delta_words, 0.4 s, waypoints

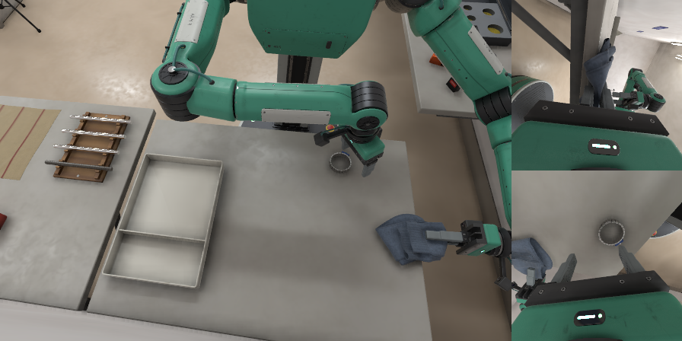R 237 632 366, 18 98 2, -40 6 92, 82. L 406 702 181, -98 17 15, -17 -99 3, 11. Base. Camera 1514, -3 88 47, 100 3 0

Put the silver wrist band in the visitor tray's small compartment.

R left 17 down 35 away 28 tipnear 2 ccw 12 tipleft 10 L right 0 tipaway 0 close 5 B500500500
